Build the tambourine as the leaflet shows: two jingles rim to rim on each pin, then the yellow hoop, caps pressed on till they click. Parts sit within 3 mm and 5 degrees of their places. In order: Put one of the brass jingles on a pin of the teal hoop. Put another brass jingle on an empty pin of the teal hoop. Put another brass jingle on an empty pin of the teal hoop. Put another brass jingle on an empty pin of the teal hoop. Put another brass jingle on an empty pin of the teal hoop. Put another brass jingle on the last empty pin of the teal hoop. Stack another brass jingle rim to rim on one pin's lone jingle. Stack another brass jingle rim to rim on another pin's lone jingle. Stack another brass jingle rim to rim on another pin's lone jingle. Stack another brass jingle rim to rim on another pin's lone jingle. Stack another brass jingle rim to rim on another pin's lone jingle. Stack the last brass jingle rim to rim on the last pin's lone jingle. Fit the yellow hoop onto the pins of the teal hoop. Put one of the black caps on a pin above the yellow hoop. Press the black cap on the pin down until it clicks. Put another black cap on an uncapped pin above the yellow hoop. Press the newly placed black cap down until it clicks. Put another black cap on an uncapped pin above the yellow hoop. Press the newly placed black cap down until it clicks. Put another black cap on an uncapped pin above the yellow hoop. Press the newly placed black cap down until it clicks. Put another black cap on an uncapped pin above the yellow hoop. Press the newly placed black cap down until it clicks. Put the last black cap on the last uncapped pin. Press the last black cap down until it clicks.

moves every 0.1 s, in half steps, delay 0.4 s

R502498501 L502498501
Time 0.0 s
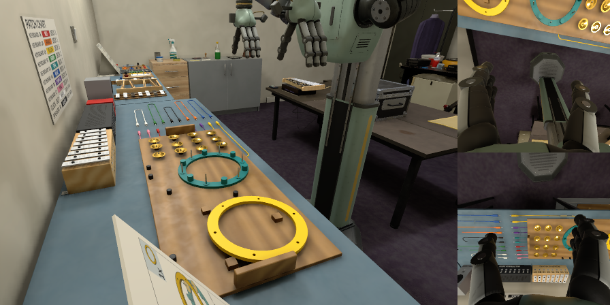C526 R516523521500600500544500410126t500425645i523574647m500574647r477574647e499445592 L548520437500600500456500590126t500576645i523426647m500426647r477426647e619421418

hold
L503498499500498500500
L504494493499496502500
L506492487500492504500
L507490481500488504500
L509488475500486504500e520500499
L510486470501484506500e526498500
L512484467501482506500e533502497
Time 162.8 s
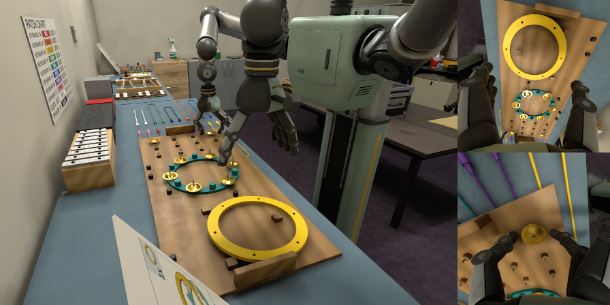C526 R483598502503600500600497507053t500464645i523603629m500535647r477602629e484494568 L516556366500600500410500457126t500576645i523426647m500426647r477426647e588470353

Rt500505500m500495500
Rm500494500
Rt500505500m500494500
Rt500505500m500494500
Rt500505500m500494500
Rt500505500m500499500
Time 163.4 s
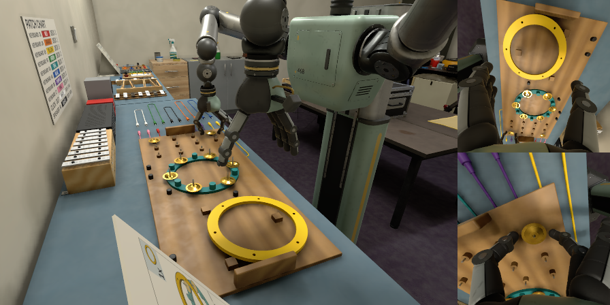C526 R483598502503600500600497507049t500466645i523603629m500533647r477603629e484494568 L516556366500600500410500457126t500576645i523426647m500426647r477426647e588470353

Rt500502500m500496499
Rt500505499i500496504m500490497r500496503
Rt500505498i500494505m500488496r500494505
Rt500506498i500494505m500488497r500494505
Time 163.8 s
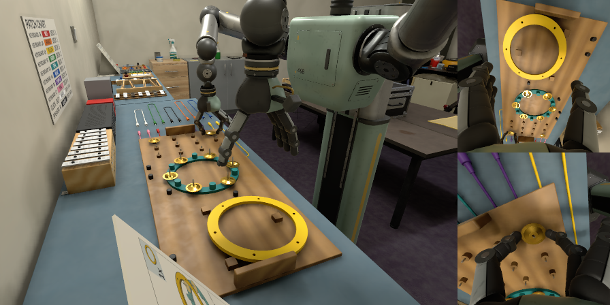C526 R483598502503600500600497507039t500470645i523603629m500527647r477602629e484494568 L516556366500600500410500457126t500576645i523426647m500426647r477426647e588470353

Ri500494505r500494505
Ri500494505r500494505
Rt500507499i500494505r500493505
Ri500494504r500493504
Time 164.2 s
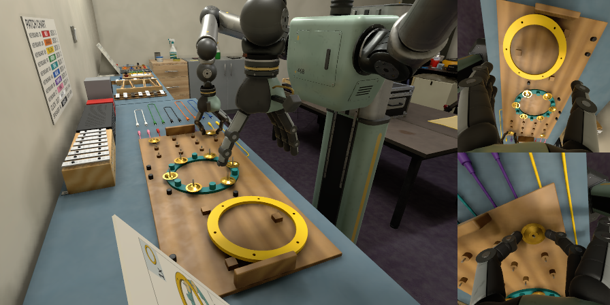C526 R483598502503600500600497507037t500471645i523599632m500526647r477599632e484494568 L516556366500600500410500457126t500576645i523426647m500426647r477426647e588470353

Rr500493504
R502496501r500493504
R503494499i500497502r500493504
R503494499i500495503r500493503
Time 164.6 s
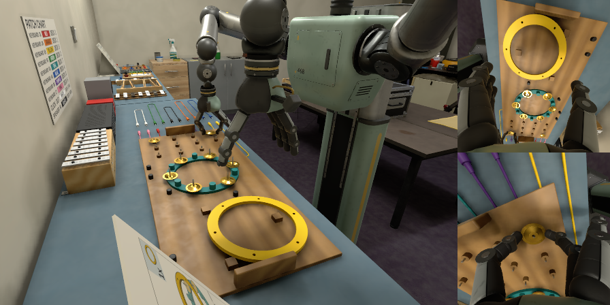C526 R483598502503600500600497507037t500471645i523593638m500526647r477592638e484494568 L516556366500600500410500457126t500576645i523426647m500426647r477426647e588470353

R502492501
R502490501
R504490500
R503488499
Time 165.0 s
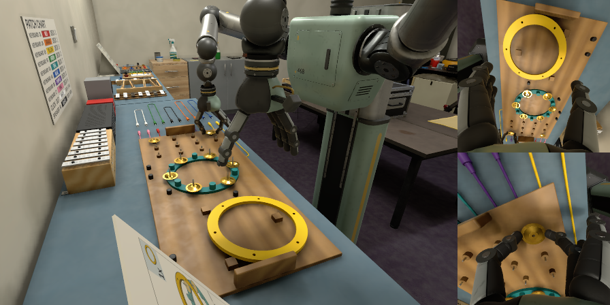C526 R483597502503600500600497507037t500471645i523589640m500526647r477583642e484493568 L516556366500600500410500457126t500576645i523426647m500426647r477426647e588470353

R502482501
R502472501
R504460500
R504450498
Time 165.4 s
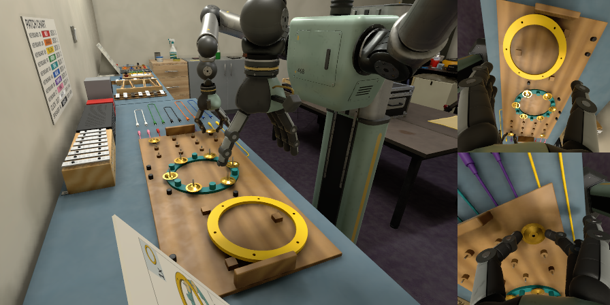C526 R484595502503600500600497507037t500471645i523585642m500526647r477580644e484493569 L516556366500600500410500457126t500576645i523426647m500426647r477426647e588470353

R507454485
R514464464500498500500e491468463
R519478445e482468439
R523490431500496500500e478476424
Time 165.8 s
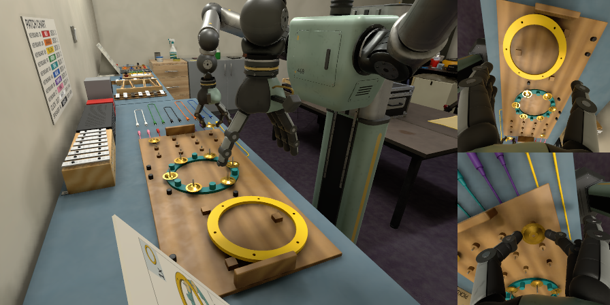C526 R484588502503600500600497507037t500471645i523585642m500526647r477580644e486491570 L516556366500600500410500457126t500576645i523426647m500426647r477426647e588470353

R524496425500494500500e478482417
R525496421500494500500
R526494419500496500500
R530494417498496499500
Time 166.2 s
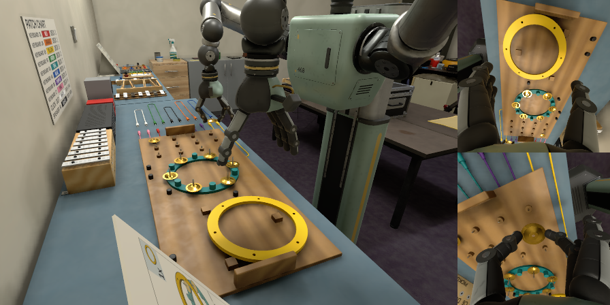C526 R486582493503600500600497508037t500471645i523585642m500526647r477580644e485484564 L516556366500600500410500456126t500576645i523426647m500426647r477426647e588470353

R531494415498494499500
R529496414500494500500e500490407
R526496415499494502500e506490409
R528494416e509496413
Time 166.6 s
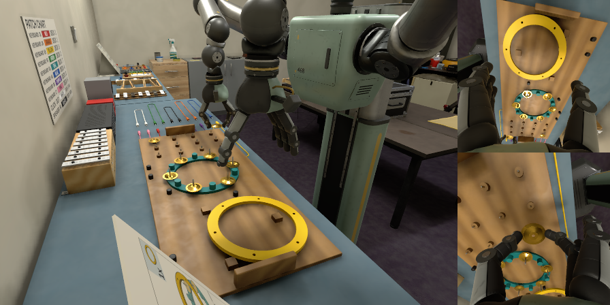C526 R492581475503600501599497512037t500471645i523585642m500526647r477580644e480481545 L516556366500600500410500457126t500576645i523426647m500426647r477426647e588470353

R526494422498496499500e510500421
R523494427498494499500
R520494432
R519494436
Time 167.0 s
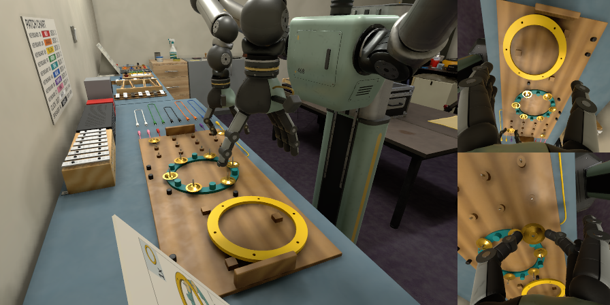C526 R498580456503600501599497516037t500471645i523585642m500526647r477580644e480479524 L516556366500600500410500456126t500576645i523426647m500426647r477426647e588470353

R520502444
R516516456
R510526473
R504532491
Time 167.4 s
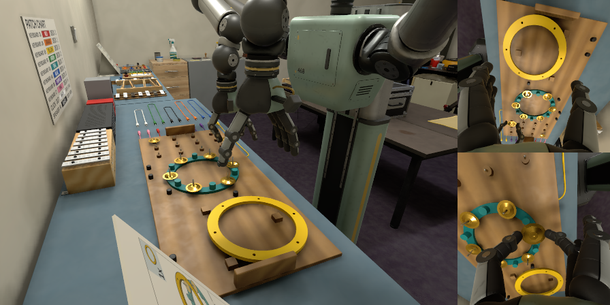C526 R502580440503600501598497519037t500471645i523585642m500526647r477580644e483479508 L516556366500600500410500457126t500576645i523426647m500426647r477426647e588470353

R502528501
R502518504
R501510503
hold
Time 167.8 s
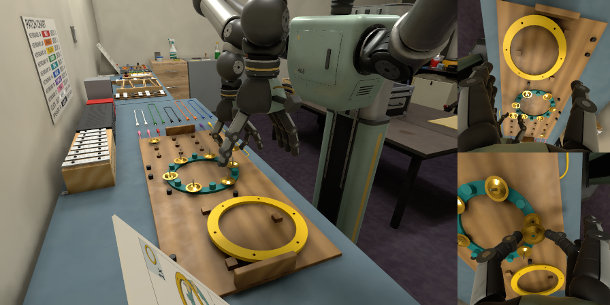C526 R505584431503600501598497519037t500471645i523585642m500526647r477580644e485482497 L516557366500600500410500456126t500576645i523426647m500426647r477426647e588470353

hold
hold
hold
hold
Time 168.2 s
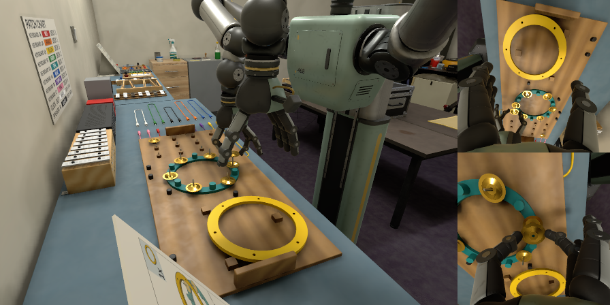C526 R505588431503600501598497519037t500471645i523585642m500526647r477580644e485485496 L516556366500600500410500457126t500576645i523426647m500426647r477426647e588470353

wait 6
R502498504
hold
hold
hold
R501502503
R501506503t500507498i500498501m500490498
R502506501
R502504501
R501504503
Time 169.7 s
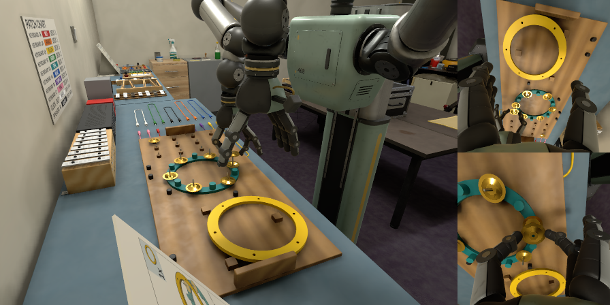C526 R505587431503600500598497519037t500471645i523585642m500526647r477580644e485485496 L516556366500600500410500457126t500576645i523426647m500426647r477426647e588470353

R501504503
hold
hold
hold
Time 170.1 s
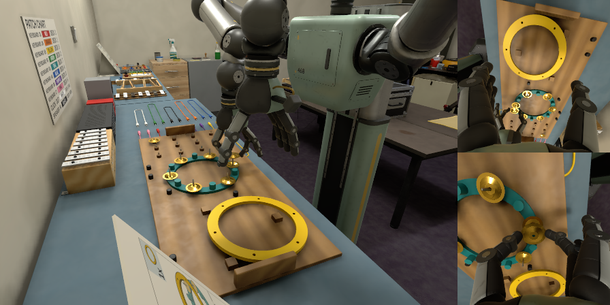C526 R505589431503600500598497519037t500472645i523583643m500526647r477580644e484485496 L516556366500600500410500457126t500576645i523426647m500426647r477426647e588470353

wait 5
R501500503
R501502503
R501502503
R501504503
R502504501
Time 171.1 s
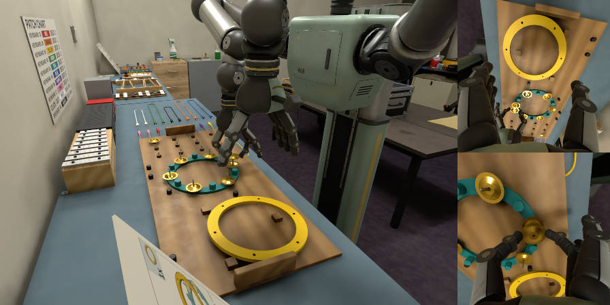C526 R505590431503600500598497519037t500472645i523583643m500526647r477580644e484486496 L516556366500600500410500457126t500576645i523426647m500426647r477426647e588470353

R502506501e503500492
R501510503
R501512503
R501514503
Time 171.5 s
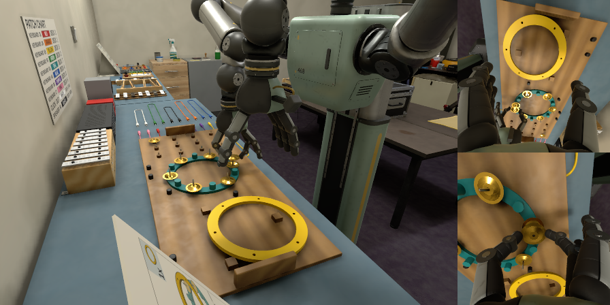C526 R505591431503600501598497519037t500472645i523583643m500526647r477580644e484486496 L516556366500600500410500457126t500576645i523426647m500426647r477426647e588470353

R501512503
R503510502
R503506502
R501504503
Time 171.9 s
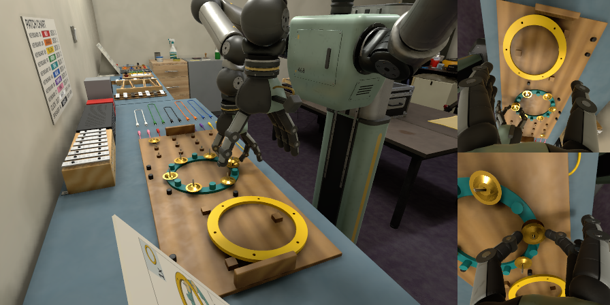C526 R505593431503600501598497519037t500472645i523583643m500526647r477580644e484487495 L516557366500600500410500457126t500576645i523426647m500426647r477426647e588470353

R501502503
hold
hold
hold
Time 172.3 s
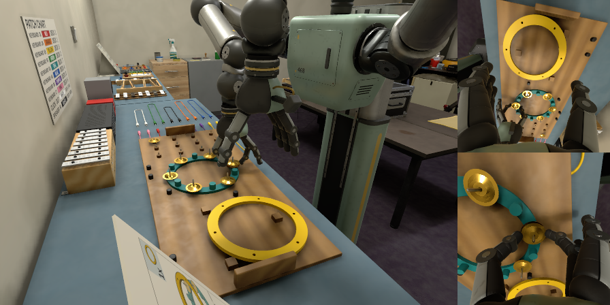C526 R505595431503600501598497519037t500472645i523583643m500526647r477580644e484489494 L516557366500600500410500457126t500576645i523426647m500426647r477426647e588470353

hold
Rt500503499m500495499
R501500503t500499500m500499500
Rm500501500
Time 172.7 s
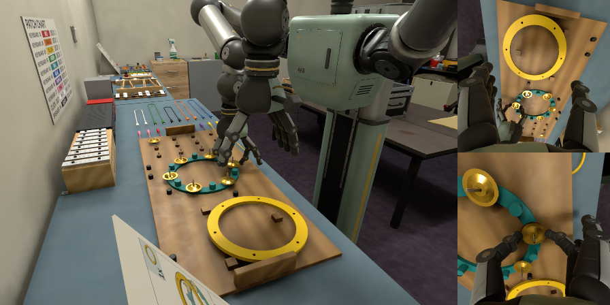C526 R505596431503600500598497519037t500472645i523583643m500526647r477580644e484489494 L516556366500600500410500457126t500576645i523426647m500426647r477426647e588470353

hold
Rt500499500m500501500
Ri500501499m500501500r500501499
Rt500495500i500502499m500506500r500503499
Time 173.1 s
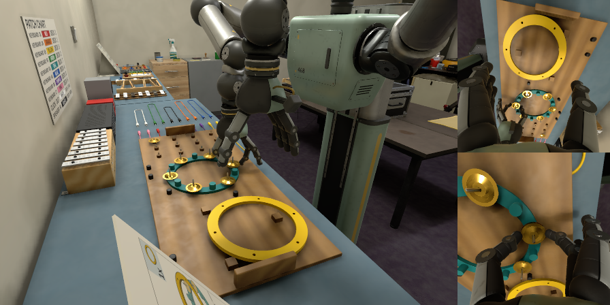C526 R505596431503600500598497519039t500471645i523583643m500527647r477580644e484489494 L516556366500600500410500457126t500576645i523426647m500426647r477426647e588470353

Rt500492500i500511493m500508499r500510495
Rt500494500i500513491m500506499r500516491
Ri500513491
Ri500511492r500511492
Rr500509493
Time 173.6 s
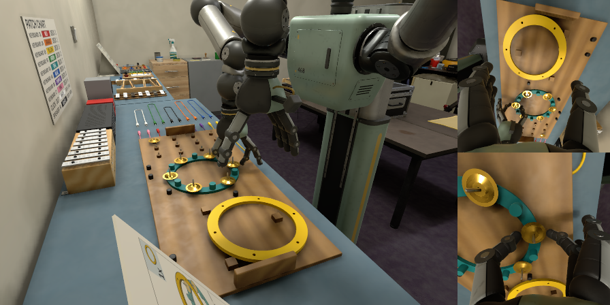C526 R505596431503600500598497519044t500469645i523584642m500531647r477581643e484489494 L516556366500600500410500457126t500576645i523426647m500426647r477426647e588470353

Ri500504496
Ri500502498
hold
Rr500501499
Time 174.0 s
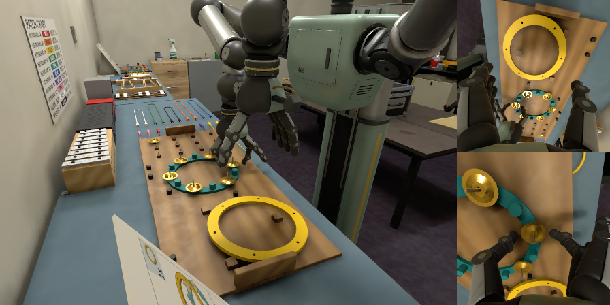C526 R505596431503600500598497519053t500464645i523600632m500535646r477597634e484489494 L516556366500600500410500457126t500576645i523426647m500426647r477426647e588470353

hold
R501496503
R502492504
R503484502
R502476501
R499468502
